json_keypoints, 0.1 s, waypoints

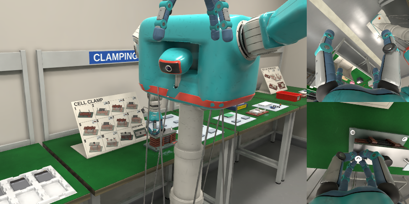R -126 -352 90, -1 0 -100, -78 63 1, 11, tips 0 -12 123, 14 0 123, 0 12 123, -11 0 123. L 427 336 615, 0 0 -100, 0 -100 0, 126, tips 0 73 123, 73 0 123, 0 -73 123, -73 0 123. Base. Camera 778 636 614, -65 -72 -25, -75 67 2
{"right": {"points": [-125.0, -352.4, 210.3, -113.7, -361.6, 90.2, -137.7, -342.3, 90.4], "thumb": [0.0, -12.4, 123.4], "index": [13.8, 0.0, 122.8], "middle": [0.0, 11.8, 123.2], "ring": [-10.7, 0.0, 122.8]}, "left": {"points": [427.1, 336.1, 735.2, 426.9, 263.0, 615.3, 426.9, 409.1, 615.2], "thumb": [0.0, 72.7, 123.1], "index": [72.8, 0.0, 123.1], "middle": [0.0, -72.8, 123.1], "ring": [-72.8, 0.0, 123.1]}, "base": [0.0, 0.0, 0.000]}

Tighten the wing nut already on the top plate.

{"right": {"points": [-124.9, -353.8, 208.7, -111.9, -364.7, 88.7, -138.9, -343.0, 88.8], "thumb": [0.0, -14.7, 123.5], "index": [16.2, 0.0, 123.0], "middle": [0.0, 14.3, 123.4], "ring": [-13.0, 0.0, 123.0]}, "left": {"points": [427.4, 335.6, 735.0, 427.3, 262.5, 615.1, 427.4, 408.6, 615.0]}, "base": [0.1, 0.0, 0.000]}
